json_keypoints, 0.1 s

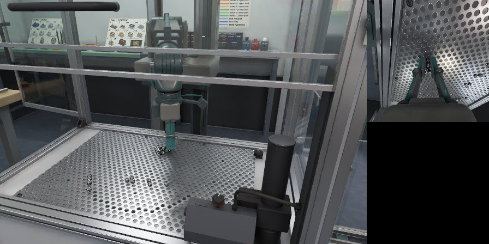R 587 188 29, 0 0 -100, 92 40 0, 11. Camera 1221 408 382, -88 -25 -39, -27 96 0
{"arm": {"points": [587.2, 187.9, 148.5, 573.1, 181.7, 28.5, 601.4, 194.1, 28.5]}}

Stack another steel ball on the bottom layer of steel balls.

{"arm": {"points": [587.1, 187.9, 147.6, 569.3, 180.1, 27.6, 605.1, 195.7, 27.7]}}
